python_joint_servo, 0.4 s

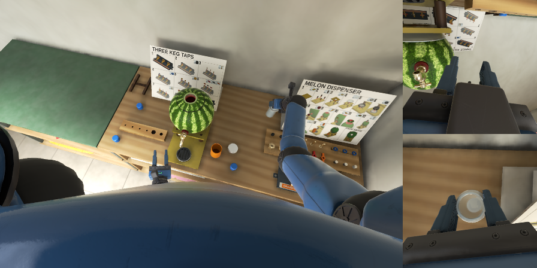R joints 16 26 52 15 -47 152, 677 -347 123, 55 4 -84, 7 -100 0, 45. L joints -40 -32 80 -113 -56 -52, 338 224 130, 97 19 -12, -17 98 14, 40. Torso joints 839. Base. Camera 90 5 962, 40 4 -91, 9 -100 0
right.servo_j([0.287, 0.455, 0.901, 0.265, -0.825, 2.651])
right.gripper.move(0.045)
left.servo_j([-0.690, -0.558, 1.402, -1.976, -0.985, -0.903])
left.gripper.move(0.040)
torso.move(0.839)
base.move(0.000, 0.000, 0.000)

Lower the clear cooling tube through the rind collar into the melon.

right.servo_j([0.232, 0.389, 1.193, 0.234, -1.048, 2.682])
right.gripper.move(0.040)
left.servo_j([-0.688, -0.559, 1.402, -1.978, -0.983, -0.902])
